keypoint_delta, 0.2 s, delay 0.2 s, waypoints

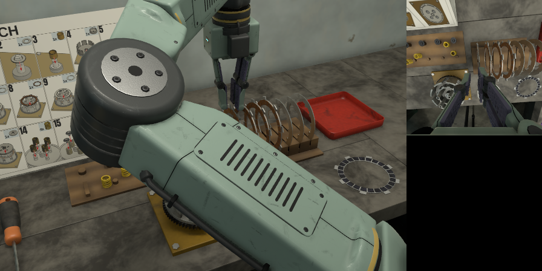R 40 381 671, 0 100 -1, 96 0 29, 15. Base. Camera 538, -1 57 82, 100 3 0

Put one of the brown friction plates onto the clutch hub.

R508506517501500500499500504 B500500500
